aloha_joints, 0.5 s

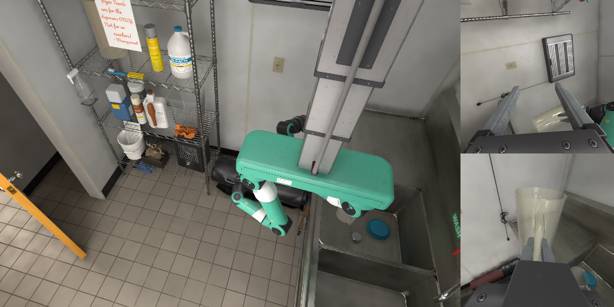R joints -54 57 97 103 108 -152, 428 13 1253, 79 -48 -37, -52 -85 -1, 14. L joints 74 -37 137 -72 69 -3, 249 288 1111, 93 5 35, -35 -12 93, 71. Torso joints 284. Base. Camera -672 88 2222, 61 20 -77, 31 -95 0
[1.291, -0.649, 2.392, -1.249, 1.205, -0.051, 0.89, -0.951, 1.001, 1.695, 1.805, 1.878, -2.660, 0.17, 0.284, 0.000, 0.000, 0.000]

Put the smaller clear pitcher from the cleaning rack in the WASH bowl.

[1.288, -0.650, 2.391, -1.247, 1.202, -0.055, 0.89, -0.810, 0.644, 1.965, 1.710, 1.885, -2.547, 0.00, 0.284, 0.000, 0.000, 0.000]
